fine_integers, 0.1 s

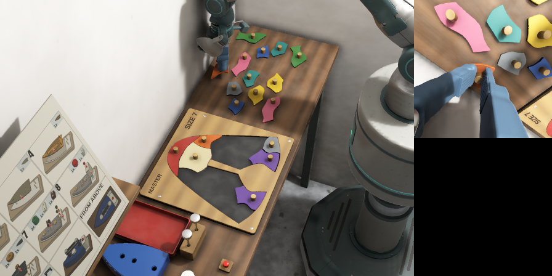R 606 -15 50, -2 5 -100, -44 90 5, 13. Camera 76 1197 1336, 28 -56 -78, -92 -39 -5
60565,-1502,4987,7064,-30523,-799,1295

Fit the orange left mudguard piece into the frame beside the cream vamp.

60546,561,5263,7966,-30199,-881,857
